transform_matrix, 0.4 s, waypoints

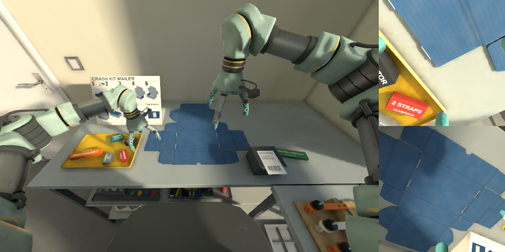R 485 -121 1135, 0 0 -100, 0 100 0, 142, tips 0 -82 147, 71 41 147, -71 41 147. L 545 230 924, -1 -9 -100, 1 -100 9, 131, tips 0 75 147, 63 -36 147, -63 -36 147. Base. Head 0 42. Camera 111 0 1408, 74 0 -67, 0 -100 0
right matrix: -1.000 0.000 -0.002 0.485 0.000 1.000 -0.002 -0.121 0.002 -0.002 -1.000 1.135; gripper: 0.142; thumb: 0.000 -0.082 0.147; index: 0.071 0.041 0.147; middle: -0.071 0.041 0.147
left matrix: 1.000 0.010 -0.007 0.545 0.009 -0.996 -0.091 0.230 -0.008 0.090 -0.996 0.924; gripper: 0.131; thumb: 0.000 0.075 0.147; index: 0.063 -0.036 0.147; middle: -0.063 -0.036 0.147
base: 0.000 0.000 0.000
head: -0.001 0.733

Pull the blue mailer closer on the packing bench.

right matrix: -1.000 0.000 0.000 0.484 0.000 1.000 -0.001 -0.121 0.000 -0.001 -1.000 1.135
left matrix: 1.000 0.008 -0.001 0.545 0.008 -0.996 -0.088 0.230 -0.002 0.088 -0.996 0.908; gripper: 0.136; thumb: 0.000 0.076 0.146; index: 0.065 -0.038 0.146; middle: -0.065 -0.038 0.146
